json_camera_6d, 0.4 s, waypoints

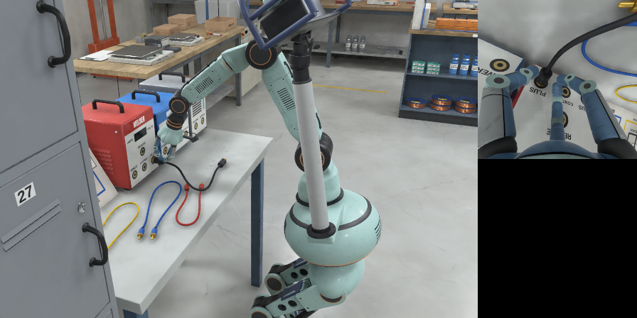R -286 -6 1691, -34 77 54, -40 40 -82, 22, tips 0 -41 147, 7 3 146, -7 4 146. Base. Camera 1696, -1 -89 -45
{"arm": {"position": [-0.286, -0.006, 1.691], "rotation": [0.850, 0.497, -0.176, -0.404, 0.400, -0.822], "gripper": 0.022, "thumb": [0.000, -0.041, 0.147], "index": [0.007, 0.003, 0.146], "middle": [-0.007, 0.004, 0.146]}, "base": [0.000, 0.000, 0.000]}

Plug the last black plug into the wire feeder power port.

{"arm": {"position": [-0.207, -0.023, 1.694], "rotation": [0.584, 0.619, -0.526, -0.778, 0.239, -0.581], "gripper": 0.020, "thumb": [0.000, -0.041, 0.147], "index": [0.005, 0.003, 0.146], "middle": [-0.005, 0.003, 0.145]}, "base": [0.000, 0.000, 0.000]}
